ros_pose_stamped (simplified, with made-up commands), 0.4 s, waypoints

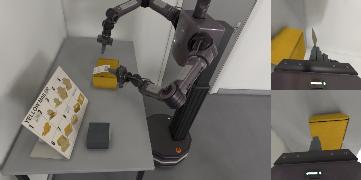R 609 -232 182, 18 16 -97, -98 11 -17, 0. L 552 7 182, 82 -57 -5, 9 5 99, 0. Base. Camera 538 991 855, -14 -75 -64, -99 9 11
right_pose: {position: {x: 0.6093, y: -0.2318, z: 0.1820}, orientation: {x: -0.669, y: 0.733, z: -0.002, w: 0.122}}
right_gripper: {position: 0.0000}
left_pose: {position: {x: 0.5520, y: 0.0072, z: 0.1821}, orientation: {x: 0.627, y: 0.365, z: 0.291, w: 0.624}}
left_gripper: {position: 0.0002}
base: {forward: 0.0000, left: 0.0000, turn_left: 0.000}

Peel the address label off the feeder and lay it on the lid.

right_pose: {position: {x: 0.6088, y: -0.2315, z: 0.1819}, orientation: {x: -0.669, y: 0.734, z: -0.005, w: 0.118}}
right_gripper: {position: 0.0003}
left_pose: {position: {x: 0.5527, y: -0.1040, z: 0.1780}, orientation: {x: 0.662, y: 0.378, z: 0.276, w: 0.585}}
left_gripper: {position: 0.0005}
base: {forward: 0.0001, left: -0.0001, turn_left: 0.000}
